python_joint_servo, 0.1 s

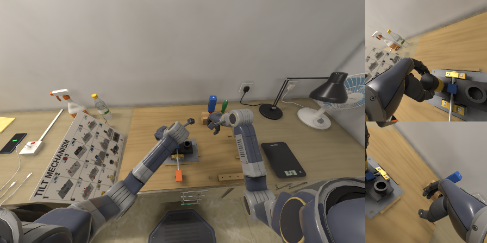R joints 33 23 -33 98 21 -80 -10, 524 -200 185, 0 0 -100, 96 28 0, 37, tips 15 21 124, 24 73 125, 6 73 125, -10 41 66, -21 39 60. L joints -9 28 -36 84 -21 -100 76, 497 49 144, 1 0 -100, -79 -61 -1, 44, tips 15 -15 124, 24 -74 126, 6 -74 126, -10 -40 66, -21 -39 59. Torso joints 671. Base. Head -4 50. Camera 110 -7 758, 64 -5 -77, -7 -100 0
right.servo_j([0.569, 0.397, -0.581, 1.718, 0.364, -1.401, -0.179])
right.gripper.move(0.037)
right.move_thumb(0.015, 0.021, 0.124)
right.move_index(0.024, 0.073, 0.125)
right.move_middle(0.006, 0.073, 0.125)
right.move_ring(-0.010, 0.041, 0.066)
right.move_little(-0.021, 0.039, 0.060)
left.servo_j([-0.160, 0.487, -0.635, 1.463, -0.368, -1.740, 1.330])
left.gripper.move(0.044)
left.move_thumb(0.015, -0.015, 0.124)
left.move_index(0.024, -0.074, 0.126)
left.move_middle(0.006, -0.074, 0.126)
left.move_ring(-0.010, -0.040, 0.066)
left.move_little(-0.021, -0.039, 0.059)
torso.move(0.671)
base.move(0.000, 0.000, 0.000)
head.move(-0.074, 0.871)

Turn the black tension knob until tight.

right.servo_j([0.569, 0.396, -0.581, 1.719, 0.364, -1.401, -0.179])
right.gripper.move(0.038)
right.move_thumb(0.014, 0.021, 0.124)
right.move_middle(0.006, 0.074, 0.125)
left.gripper.move(0.028)
left.move_thumb(0.015, -0.020, 0.124)
left.move_index(0.023, -0.070, 0.126)
left.move_middle(0.006, -0.071, 0.126)
left.move_ring(-0.010, -0.040, 0.065)
